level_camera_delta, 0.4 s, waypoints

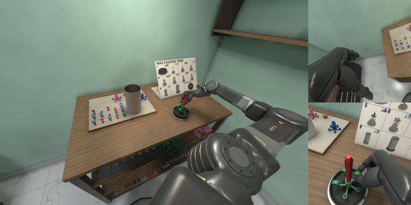R 229 461 552, -40 89 -23, -42 5 91, 0, tips 14 39 124, 17 52 125, 7 45 63, -10 43 56, -22 42 50. L -282 20 90, 0 100 -1, 75 0 -66, 96, tips 15 12 123, 21 -106 124, 4 -106 125, -13 -107 122, -28 -104 102. Head -49 37. Camera 530, 4 64 77, 100 -6 0

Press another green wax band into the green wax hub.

R500500500500500500504t500495500i499509500m500500502r500499502l501497503 L500500500
